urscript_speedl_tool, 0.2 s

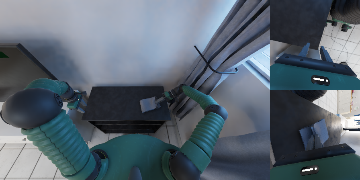R 202 764 400, -76 62 -19, -60 -78 -15, 5. L -393 641 286, 0 100 0, 2 0 -100, 44. Base. Head 0 54. Camera 1584, 0 81 58, 100 0 0

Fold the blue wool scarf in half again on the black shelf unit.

speedl(in_tool([-0.003, -0.011, -0.002, 0.00, 0.00, 0.00]), a=5) # right
rq_move(255) # right
speedl(in_tool([0.000, 0.000, 0.000, 0.00, 0.00, 0.00]), a=5) # left
rq_move(152) # left
set_base([0.000, 0.000, 0.00])
set_head([0.00, 0.00])
